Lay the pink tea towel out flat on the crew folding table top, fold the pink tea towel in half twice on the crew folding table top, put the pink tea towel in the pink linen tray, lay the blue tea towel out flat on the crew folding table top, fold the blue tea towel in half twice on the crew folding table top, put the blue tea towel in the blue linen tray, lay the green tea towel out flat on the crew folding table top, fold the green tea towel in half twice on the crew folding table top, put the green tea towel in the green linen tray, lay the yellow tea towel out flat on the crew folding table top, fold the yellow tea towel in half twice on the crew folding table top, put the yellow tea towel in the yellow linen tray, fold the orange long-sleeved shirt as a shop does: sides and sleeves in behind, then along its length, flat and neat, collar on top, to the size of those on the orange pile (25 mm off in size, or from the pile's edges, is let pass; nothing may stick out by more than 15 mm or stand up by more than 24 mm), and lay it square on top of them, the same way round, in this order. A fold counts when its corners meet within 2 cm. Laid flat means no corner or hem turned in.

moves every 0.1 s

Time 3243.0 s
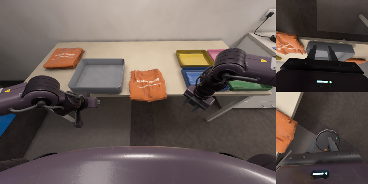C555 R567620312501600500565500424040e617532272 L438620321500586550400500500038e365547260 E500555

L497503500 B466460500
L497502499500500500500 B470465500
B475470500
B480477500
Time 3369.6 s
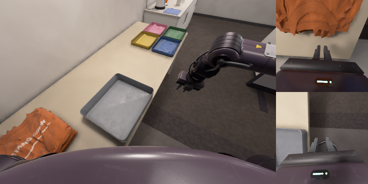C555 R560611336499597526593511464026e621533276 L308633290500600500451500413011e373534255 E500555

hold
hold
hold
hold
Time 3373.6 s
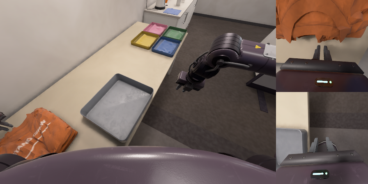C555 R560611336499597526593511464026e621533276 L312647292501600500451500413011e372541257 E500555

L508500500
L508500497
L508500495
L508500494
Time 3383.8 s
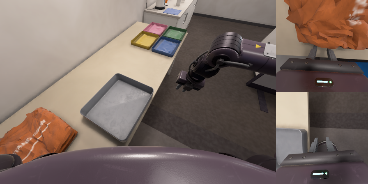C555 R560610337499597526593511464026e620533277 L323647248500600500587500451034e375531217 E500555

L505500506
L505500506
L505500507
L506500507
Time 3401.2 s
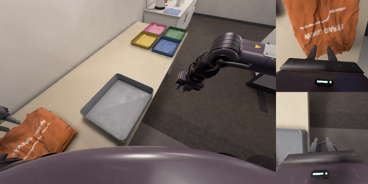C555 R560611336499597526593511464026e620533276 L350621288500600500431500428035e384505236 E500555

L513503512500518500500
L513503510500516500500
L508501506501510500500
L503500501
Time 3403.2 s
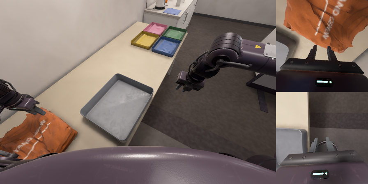C555 R560611336499597526593511464026e620533276 L369625306501600500400501508035e385504251 E500555

L514504512501518500500
L514504512501518500500
L514504512500517500500
L512505511500516500500e507498516
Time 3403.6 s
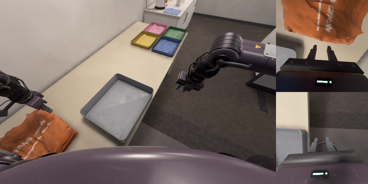C555 R560611336499596526593511464026e620533276 L375626311501600500406501535035e387504257 E500555

L510508509501514500500e506500515
L507514505501509500500
L504520502500504500500
L502524500
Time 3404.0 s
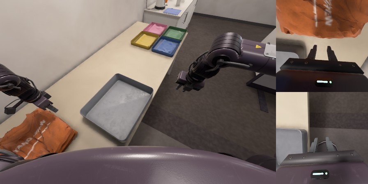C555 R560611336499596526593511464026e620533276 L378632314501600500413501548035e387507263 E500555

L501525500
L501525499
L501524498
L500519497
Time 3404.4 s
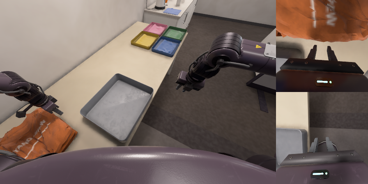C555 R560611336499597526593511464026e620533276 L378643314501600500412501548035e385514268 E500555

L499513495
L498507494
L497503493
L497500492
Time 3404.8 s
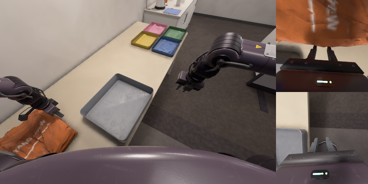C555 R560611336499597526593511464026e620533276 L377647313501600500412501548035e383516268 E500555

L496499491
L496500491
L496501490
L496501491
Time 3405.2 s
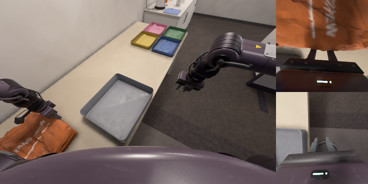C555 R560611336499597526593511464026e620533276 L375647309501600500412501548035e383515265 E500555

L497500493
L498500494
L499500496
hold
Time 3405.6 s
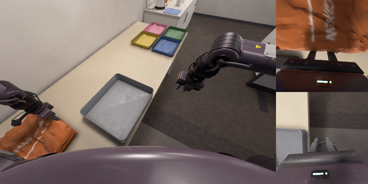C555 R560611336499597526593511464026e620533276 L374646307501600500412501548035e382515264 E500555

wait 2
L501500500
L502500502
L505500506
L507499510
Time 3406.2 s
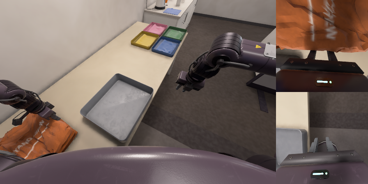C555 R560611336499597526593511464026e620533276 L375646308501600500412501548035e383515265 E500555

L507498511
L506495511501500502490
L503488509503500504491
L500480505504501507479
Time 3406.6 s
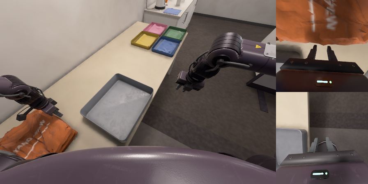C555 R560611336499597526593511464026e620533276 L377643313498600502412497548035e384514266 E500555

L496473501505500509500
L493470498506500511477
L488474493507500512500
L482481488507500513488e502486476
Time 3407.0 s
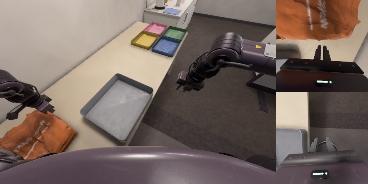C555 R560611336499597526593511464026e620533276 L374633313484598509414482548007e388504259 E500555

L477488483507500513500e499491475
L475494480507500512500
L480497483505500509500
L489499489503500506500e499499490
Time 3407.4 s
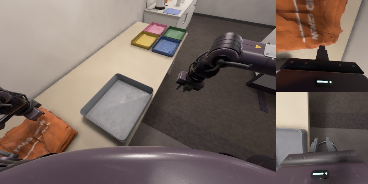C555 R560611336499596526593511464026e620533276 L364627305466592520420461545000e388501251 E500555

L496500495e497501493
L499501498
hold
hold
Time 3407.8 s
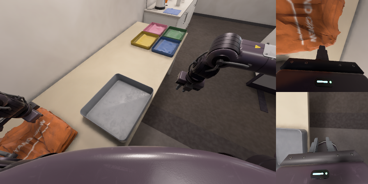C555 R560611336499597526593511464026e620533276 L362628304464591521421458544000e387502249 E500555

L500501498
L500504497
L500513498
L500522498
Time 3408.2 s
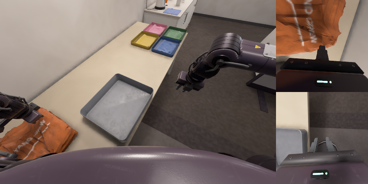C555 R560611336499596526593511464026e620533276 L362630304464591521421458544000e385504250 E500555

L500526499
L500525499
L501525499
L502522499
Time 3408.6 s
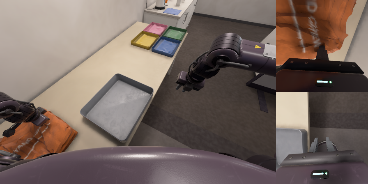C555 R560611336499597526593511464026e620533276 L362641304464591521421458544000e380513253 E500555

L502514498
L501504498
L501490499
L500475501
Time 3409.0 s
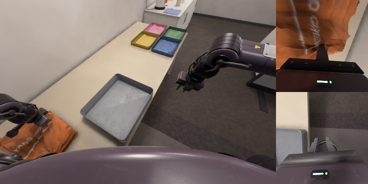C555 R560611336499596526593511464026e620533277 L362641304463591521421458544000e380513253 E500555

L500466501
L498466500
L485478506
L472494513
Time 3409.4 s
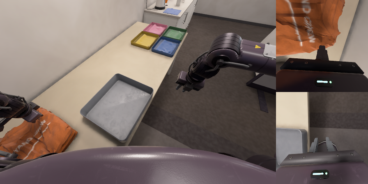C555 R560611336498596526593511464026e620533277 L359628306463591521421458544000e385504249 E500555

L478511511
L492522503e493514510
L499525498
L501524498
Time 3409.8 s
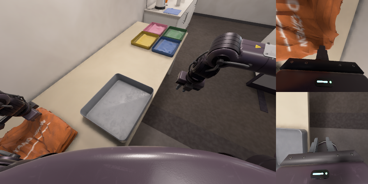C555 R560611336499597526593511464026e621533276 L354636308464591520420459544000e382510252 E500555

L501524499
L501523499
L501514499
L501503499
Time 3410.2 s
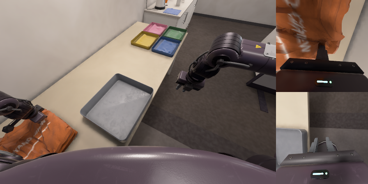C555 R560611336499596526593511464026e620533276 L353643308463591521421458544000e378517254 E500555

L502489499
L502475499
L501465498
L498465499
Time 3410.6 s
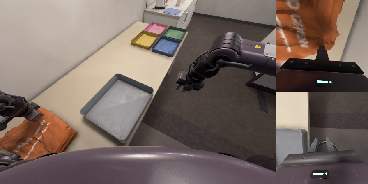C555 R560611336499597526593511464026e621533276 L354634308464591521421458544000e383508252 E500555

L485477508
L474494517
L480512514
L493522505
